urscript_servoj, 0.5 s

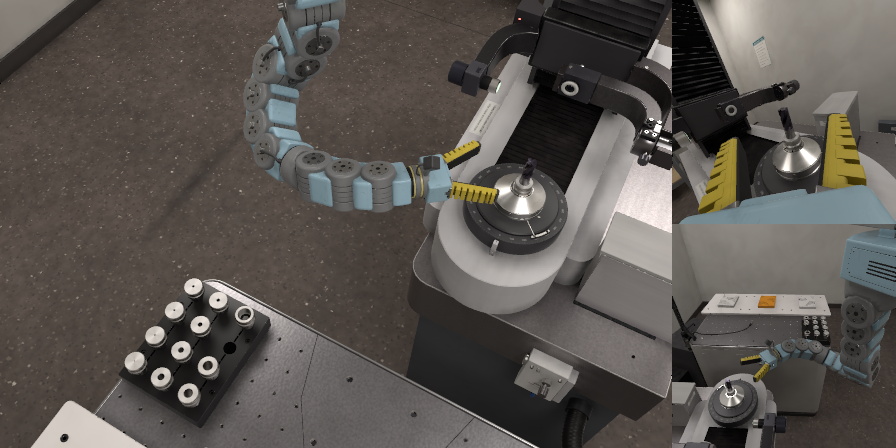R joints -6 -4 19 31 120 -21 110, 410 285 175, 4 100 0, 100 -4 -1, 92. Torso joints 330. Base. Camera 1122 -168 1167, -55 11 -83, 21 98 -1
servoj([-0.0983, -0.0619, 0.3327, 0.5468, 2.0900, -0.3583, 1.9248])
rq_move(1)
set_torso([0.330])
set_base([0.000, 0.000, 0.0000])

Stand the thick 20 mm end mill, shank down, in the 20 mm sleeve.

servoj([-0.0765, -0.0601, 0.3297, 0.5471, 2.1011, -0.3675, 1.9270])
rq_move(0)
